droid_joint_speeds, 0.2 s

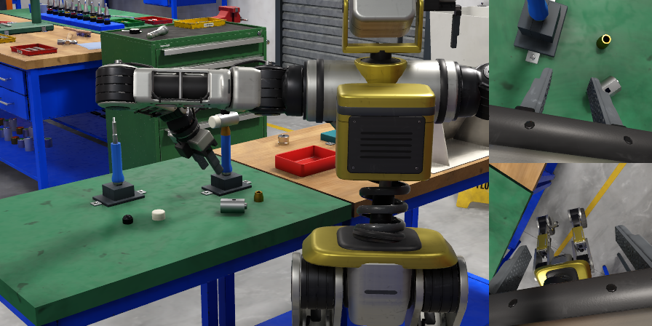R joints 119 35 -71 105 -54 115 -97, 316 -129 412, 0 0 -100, 0 -100 0, 110. L joints 72 106 -93 121 -74 41 -40, 339 379 102, 41 -38 -83, -68 -73 0, 47. Torso joints 403. Base. Camera -1504 145 689, 95 8 -30, 8 -100 -1

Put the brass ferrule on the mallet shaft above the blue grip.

[0.00, 0.00, 0.00, 0.00, 0.00, 0.00, 0.00, 0.00, -0.22, -0.62, 0.21, 0.37, -1.07, -0.03, 1.35, 0.58, 0.001, 0.000, 0.000, 0.00]
